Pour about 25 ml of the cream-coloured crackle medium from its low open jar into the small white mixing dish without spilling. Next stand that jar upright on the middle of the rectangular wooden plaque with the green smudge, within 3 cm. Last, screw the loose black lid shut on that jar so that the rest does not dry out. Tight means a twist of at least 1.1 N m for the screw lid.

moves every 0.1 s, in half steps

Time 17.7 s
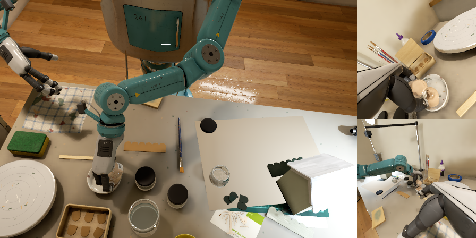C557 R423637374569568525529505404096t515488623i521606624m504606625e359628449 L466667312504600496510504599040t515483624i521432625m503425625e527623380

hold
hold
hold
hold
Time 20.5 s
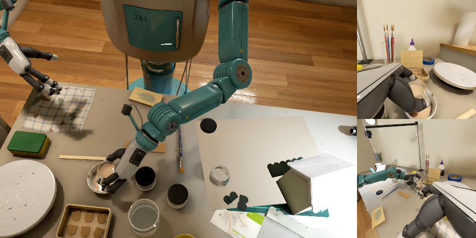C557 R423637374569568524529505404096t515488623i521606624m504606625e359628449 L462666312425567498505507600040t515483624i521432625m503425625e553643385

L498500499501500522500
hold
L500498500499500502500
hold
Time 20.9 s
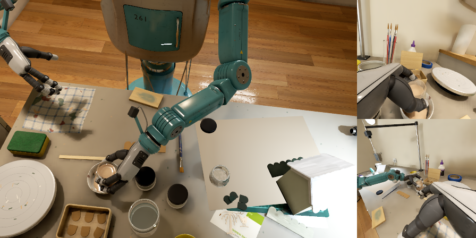C557 R423637374569568524529505404096t515488623i521606624m504606625e359628449 L462665312419558499504508600040t515483624i521432625m503425625e554646387

L500500500
hold
hold
hold
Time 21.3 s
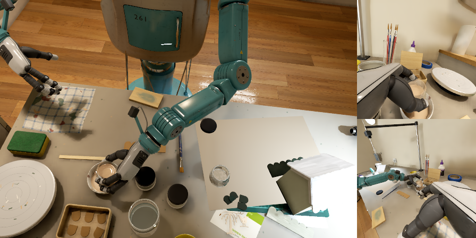C557 R423637374569568524529505404096t515488623i521606624m504606625e359628449 L462665312419558498504508600040t515483624i521432625m503425625e554646387

hold
hold
hold
hold
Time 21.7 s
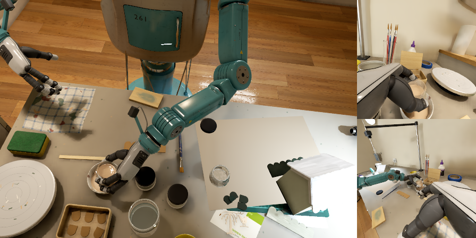C557 R423637374569568524529505404096t515488623i521606624m504606625e359628449 L462665312419558498504508600040t515483624i521432625m503425625e554646387

hold
hold
hold
hold
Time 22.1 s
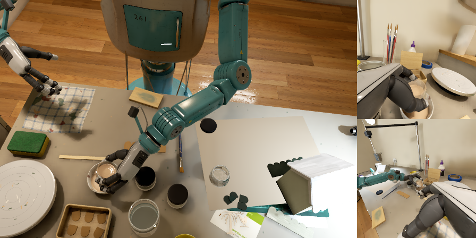C557 R423637374569568524529505404096t515488623i521606624m504606625e359628449 L462665312419558498504508600040t515483624i521432625m503425625e554646387

hold
hold
hold
hold
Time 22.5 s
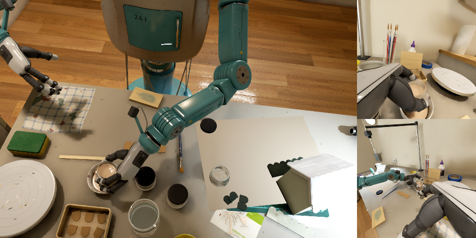C557 R423637374569568524529505404096t515488623i521606624m504606625e359628449 L462665312419558498504508600040t515483624i521432625m503425625e554646387

hold
hold
hold
hold
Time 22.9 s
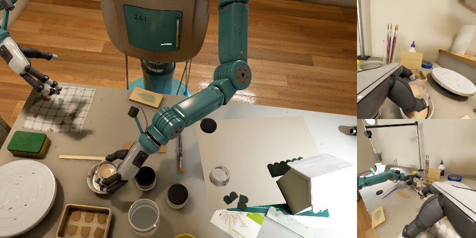C557 R423637374569568524529505404096t515488623i521606624m504606625e359628449 L462665312419558498504508600040t515483624i521432625m503425625e554646387

hold
hold
hold
hold
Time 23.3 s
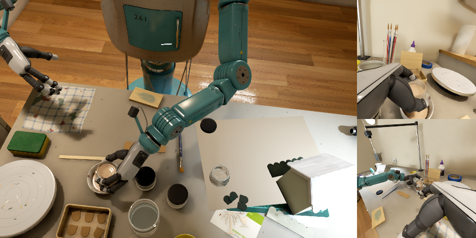C557 R423637374569568524529505404096t515488623i521606624m504606625e359628449 L462665312419558498504508600040t515483624i521432625m503425625e554646387

hold
hold
hold
L504486515500504500500
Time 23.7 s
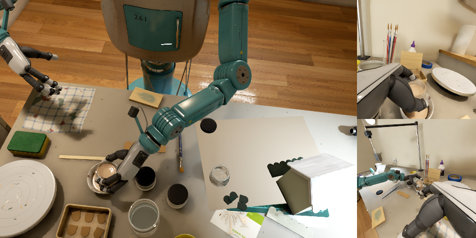C557 R423637374569568524529505404096t515488623i521606624m504606625e359628449 L462665312419558498504508600040t515483624i521432625m503425625e554646387

L509472533500506500500
L514462555500512500500e548498505
L518462570500516500500
L522472585500522500500
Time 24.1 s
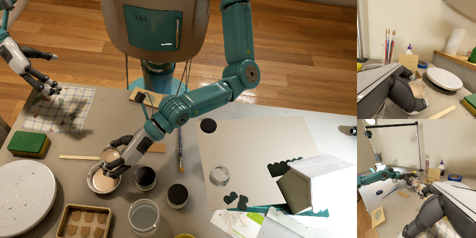C557 R423637374569568524529505404096t515488623i521606624m504606625e359628449 L464658322419559504511509599040t515483624i521432625m503425625e563646388

L524484595503526499500
L527494599503526499500
L528500597500528500500
L525502598500528500500e562490524
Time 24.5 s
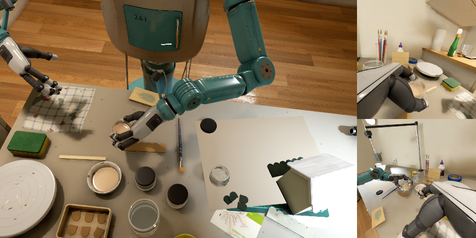C557 R423637374569568524529505404096t515488623i521606624m504606625e359628449 L470656343421559518528508596040t515483624i521432625m503425625e576647393

L524502600502528501500t502470493i500517495m501513497e558486522
L523502601502528501500
L524502600502528501500
L524502600502528501500
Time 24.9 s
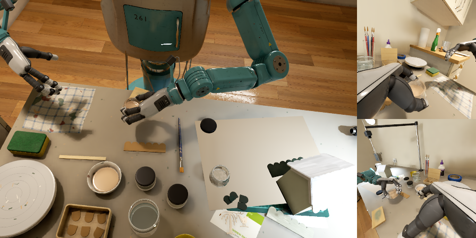C557 R423637374569568525529505404096t515488623i521606624m504606625e359628449 L476657364426559533546508588039t515483624i522433625m504425626e588644399

L523504597500528500500
L521516592497524497500
L519532582497520492500
L515542562493516490500
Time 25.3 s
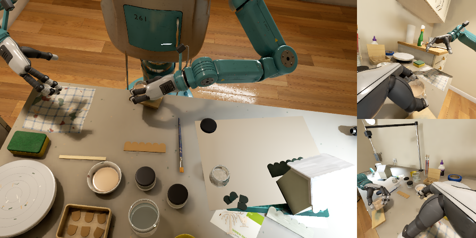C557 R423637374569568524529505404096t515488623i521606624m504606625e359628449 L481660383434561543560508580039t515483624i522433625m504425626e595644404

L508546544492510490500
L505540527493504490500
L503530517495502491500
L501516507
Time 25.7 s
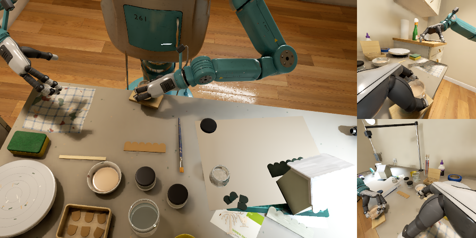C557 R423637374569568524529505404096t515488623i521606624m504606625e359628449 L482669390440568543564508576039t515483624i522433625m504425626e596646408

hold
hold
hold
hold
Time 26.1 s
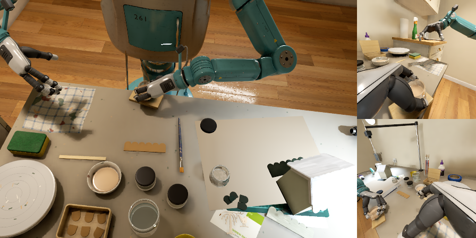C557 R423637374569568524529505404096t515488623i521606624m504606625e359628449 L482669390441568543564508576039t515483624i522433625m504425626e596646408

hold
hold
hold
hold
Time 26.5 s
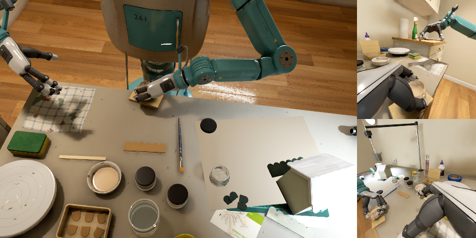C557 R423637374569568524529505404096t515488623i521606624m504606625e359628449 L482669390441568543564508576039t515483624i522433625m504425626e596646408

hold
hold
hold
hold
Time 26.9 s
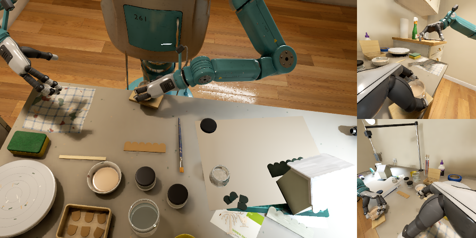C557 R423637374569568524529505404096t515488623i521606624m504606625e359628449 L482669390441568543564508576039t515483624i522433625m504425626e596646408

hold
hold
hold
hold
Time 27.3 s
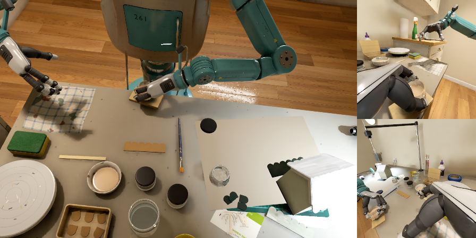C557 R423637374569568524529505404096t515488623i521606624m504606625e359628449 L482669390441568543564508576039t515483624i522433625m504425626e596646408

hold
hold
hold
hold
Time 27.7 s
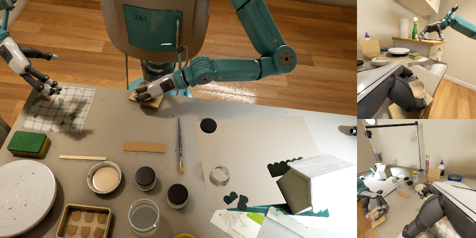C557 R423637374569568524529505404096t515488623i521606624m504606625e359628449 L482669390441568543564508576039t515483624i522433625m504425626e596646408

hold
hold
hold
L499492493498498499500
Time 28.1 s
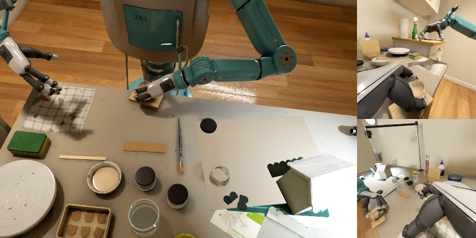C557 R423637374569568524529505404096t515488623i521606624m504606625e359628449 L482669390441568543564508576039t515483624i522433625m504425626e596646408

L497480483498496499500
L494468471499494497500
L490462460499492497500
L485460442499488497500e477484465
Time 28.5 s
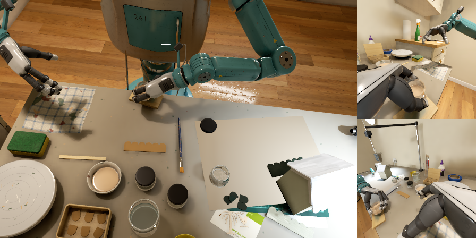C557 R423637374569568524529505404096t515488623i521606624m504606625e359628449 L481664384440569540561508579039t515483624i522433625m504425626e594645404

L484464426499484497500e470486460
L480476416497480497500e463492461
L477488412498480495500e459498465
L477492412498480495500e455496468
